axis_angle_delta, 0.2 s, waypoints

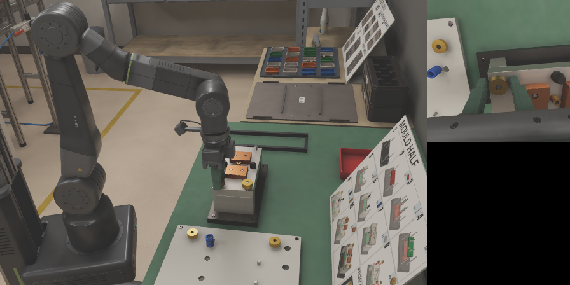R 430 -104 96, 0 0 -100, 33 94 0, 34. Camera 349 -964 742, 7 85 -53, 99 -13 -7

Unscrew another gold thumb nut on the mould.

position: 0.0 0.0 0.0; rotation: 0.00 0.00 -1.00 12.5; gripper: 4.1
